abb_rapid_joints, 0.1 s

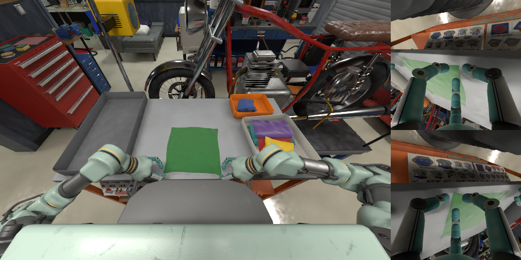R joints 40 56 -72 143 73 -82 34, 303 -133 917, 15 43 -89, 30 84 45, 30, tips 0 -23 147, 20 11 146, -20 11 146. L joints 11 48 -32 142 87 -104 25, 305 160 918, 17 -42 -89, -33 83 -45, 30, tips 0 23 146, 20 -12 146, -20 -11 146. Torso joints 461. Base. Head 0 52. Camera 98 0 1490, 61 0 -79, 0 -100 0
T_ROB_R: MoveAbsJ [40.3,56.2,-71.9,142.8,73.1,-81.5,33.8], vmax, fine, tool0;
T_ROB_R: g_MoveTo 29.8;
T_ROB_R: Set_thumb [0.0,-22.8,146.5];
T_ROB_R: Set_index [19.6,11.5,146.2];
T_ROB_R: Set_middle [-20.2,11.4,146.4];
T_ROB_L: MoveAbsJ [10.9,47.7,-31.5,142.4,87.4,-104.3,25.2], vmax, fine, tool0;
T_ROB_L: g_MoveTo 29.7;
T_ROB_L: Set_thumb [0.0,22.7,146.2];
T_ROB_L: Set_index [20.1,-11.8,146.3];
T_ROB_L: Set_middle [-19.6,-11.1,146.4];
Set_torso [461.0];
Set_base [0.0,0.0,0.0];
Set_head [0.0,52.0];

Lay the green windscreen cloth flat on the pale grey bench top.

T_ROB_R: MoveAbsJ [48.2,56.1,-72.6,141.9,86.1,-87.6,42.1], vmax, fine, tool0;
T_ROB_R: g_MoveTo 29.9;
T_ROB_R: Set_index [20.3,12.0,146.2];
T_ROB_R: Set_middle [-20.7,11.9,146.5];
T_ROB_L: MoveAbsJ [20.6,50.3,-36.0,141.7,98.3,-110.0,38.3], vmax, fine, tool0;
T_ROB_L: g_MoveTo 29.5;
T_ROB_L: Set_index [20.3,-11.8,146.1];
T_ROB_L: Set_middle [-19.4,-11.2,146.4];
Set_base [0.0,0.2,0.0];
Set_head [-0.1,52.0];
